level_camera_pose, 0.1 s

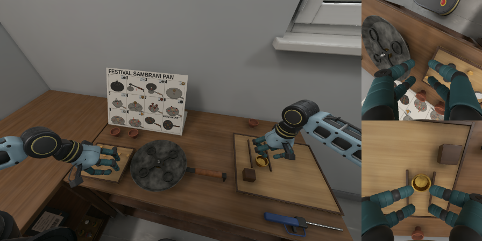R 345 499 307, 0 100 0, -99 0 14, 23, tips 19 -20 109, 19 19 109, -19 19 109, -19 -19 109. L -249 480 250, 42 89 18, -88 45 -13, 23, tips 19 19 131, 19 -20 131, -19 -19 131, -19 20 131. Base. Head 12 45. Camera 586, 0 71 71, 100 0 0
R586625327500600500401500514023t500500500i500500500m500500500r500500500 L438620312542589518412545487023t500500500i500500500m500500500r500500500 B500500500 E500500

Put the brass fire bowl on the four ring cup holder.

R587625327500600501401500512023m500501500 Lm500499500
